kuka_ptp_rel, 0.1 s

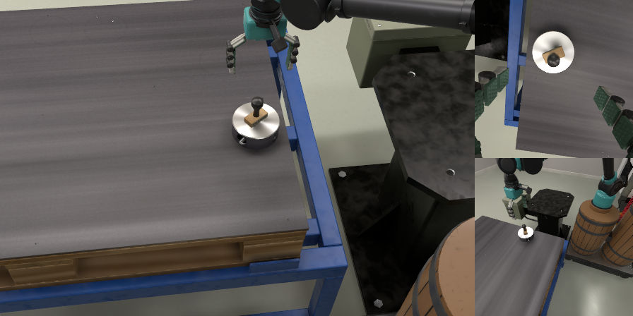R joints -45 36 112 0 90 45, 723 480 377, 0 0 -100, 0 100 0, 116. Camera -293 711 1439, 59 -11 -80, -13 -99 4

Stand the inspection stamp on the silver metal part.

PTP_REL {A1 0.04, A2 -0.12, A3 -0.34, A4 0.00, A5 0.00, A6 -0.04}
GRIP(116.0)
